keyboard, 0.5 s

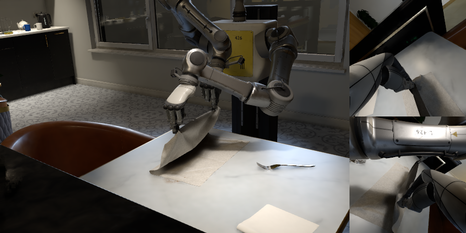R 126 432 1341, -1 100 0, -56 -1 -83, 0, tips 17 41 134, 21 54 135, 7 48 67, -11 47 60. L -23 434 1121, -1 100 -1, 57 1 82, 0, tips 17 -42 136, 18 -57 136, 7 -48 68, -11 -47 60. Camera 588, -2 33 94, 100 6 0

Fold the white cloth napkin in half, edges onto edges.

R> d54 f60 s37 q1 L> d55 f59 s37
